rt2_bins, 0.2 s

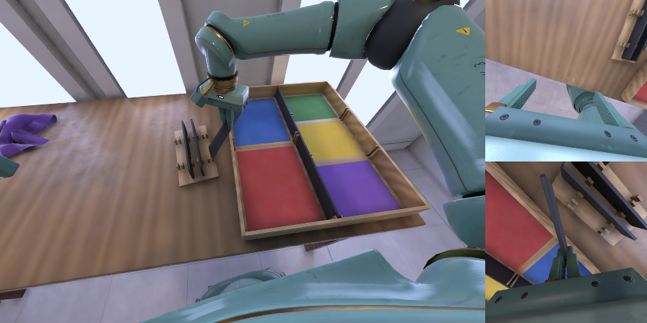R 566 -65 114, 0 0 -100, 58 81 0, 5. L 380 313 277, 0 0 -100, 0 -100 0, 110. Base. Head -14 55. Camera 194 -17 452, 56 -14 -82, -24 -97 0

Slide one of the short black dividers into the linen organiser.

0 126 116 127 128 128 102 255 128 128 128 128 128 128 0 128 128 128 128 128
